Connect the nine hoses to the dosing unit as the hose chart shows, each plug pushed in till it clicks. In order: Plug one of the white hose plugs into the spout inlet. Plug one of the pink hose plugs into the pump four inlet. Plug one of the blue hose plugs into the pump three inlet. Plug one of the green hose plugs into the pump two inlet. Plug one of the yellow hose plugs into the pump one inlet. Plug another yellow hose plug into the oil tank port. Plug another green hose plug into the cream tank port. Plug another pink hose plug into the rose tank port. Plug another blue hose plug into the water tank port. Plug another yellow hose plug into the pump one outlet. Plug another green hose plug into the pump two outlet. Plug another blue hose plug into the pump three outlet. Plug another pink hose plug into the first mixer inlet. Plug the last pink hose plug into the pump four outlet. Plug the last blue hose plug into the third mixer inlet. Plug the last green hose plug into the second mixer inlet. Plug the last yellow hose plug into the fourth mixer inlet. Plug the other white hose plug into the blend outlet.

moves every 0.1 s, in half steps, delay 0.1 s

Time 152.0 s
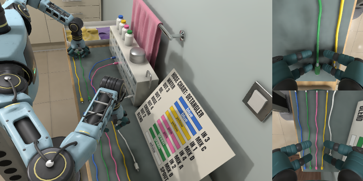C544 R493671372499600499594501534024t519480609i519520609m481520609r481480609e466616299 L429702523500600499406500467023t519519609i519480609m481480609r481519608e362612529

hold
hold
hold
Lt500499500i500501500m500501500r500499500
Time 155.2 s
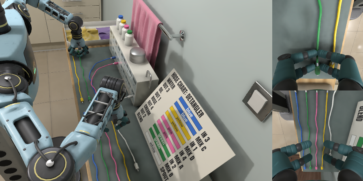C544 R493671372499600499594501534024t519480609i519520609m481520609r481480609e466616299 L429699523501600499406500467000t519506610i519492610m481487609r481512609e361610528

L504484497500502500500
L503486499
L503488499500504500500
L502490496500504500500
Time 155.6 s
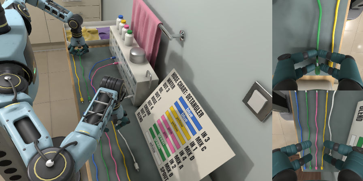C544 R493671372499600499594501534024t519480609i519520609m481520609r481480609e466616299 L430697523501600499405500468000t519506610i519492610m481487609r481512609e361609528

L504488495500508500500
L507488495500510500500
L509486495502514501500
L511486496502518501500
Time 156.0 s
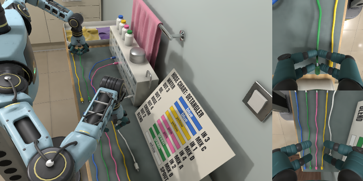C544 R493671372499600499594501534024t519480609i519520609m481520609r481480609e466616299 L431695522500600499404500472000t519506610i519492610m481487609r481512609e361609528

L512486497502522501500
L514488498500524500500
L517488497500528500500
L519488498501530498500
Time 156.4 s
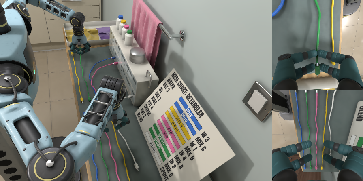C544 R493671372499600499594501534024t519480609i519520609m481520609r481480609e466616299 L433693522500600500401500483000t519506610i519492610m481487609r481512609e362611529

L521488497503534499500
L523490498503536499500
L525490499502538501500
L525492499500538500500
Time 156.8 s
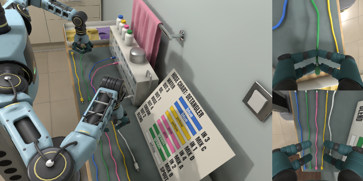C544 R493671372499600499594501534024t519480609i519520609m481520609r481480609e466616299 L437691522500600500400500503000t519506610i519492610m481487609r481512609e364614529

L525494499500538500500
L521498497501536498500
L521500497503538499500
L521500497503538499500
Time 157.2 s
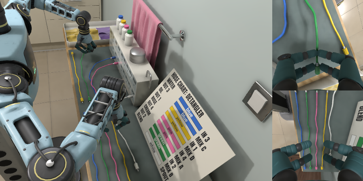C544 R493671372499600499594501534024t519480609i519520609m481520609r481480609e466616299 L441690522500600500403500525000t519506610i519492610m481487609r481512609e368617530

L521500497503542499500
L520500496501544498500
L518502495501546498500
L518504495501546498500
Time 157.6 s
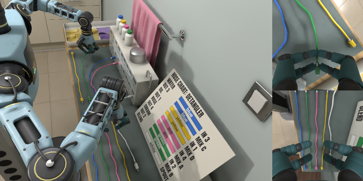C544 R493671372499600499594501534024t519480609i519520609m481520609r481480609e466616299 L445690522501600501412500548000t519506610i519492610m481487609r481512609e371621530

L518506495503546499500
L519506493503546499500
L518506495503544499500
L516504494501542498500
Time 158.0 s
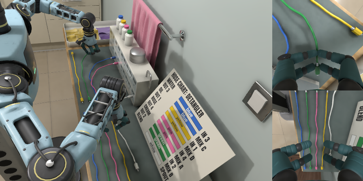C544 R493671372499600499594501534024t519480609i519520609m481520609r481480609e466616299 L449691521502600502428500570000t519506610i519492610m481487609r481512609e373623530

L516504494501540498500
L518504495501538498500
L519504498501534498500
L521502499501528498500
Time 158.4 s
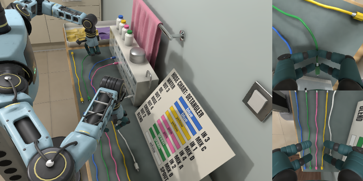C544 R493671372499600499594501534024t519480609i519520609m481520609r481480609e466616299 L452692520503600502448500585000t519506610i519492610m481487609r481512609e376626530

L520502501501524498500
L517500501501522498500
L517502501501518498500
L517502501501514498500
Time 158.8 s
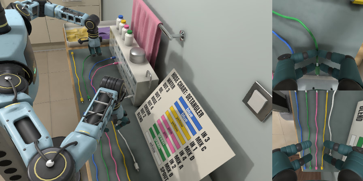C544 R493671372499600499594501534024t519480609i519520609m481520609r481480609e466616299 L456693521503600501462500592000t519506610i519492610m481487609r481512609e379628530

L517502501500512500500
L517500501500510500500
L516500503
L516500503501504498500
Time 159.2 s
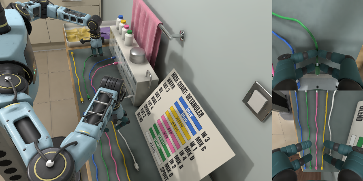C544 R493671372499600499594501534024t519480609i519520609m481520609r481480609e466616299 L459693521504600501469500595000t519506610i519492610m481487609r481512609e382630529

L515500505
L516498503
L518498504
L522498506
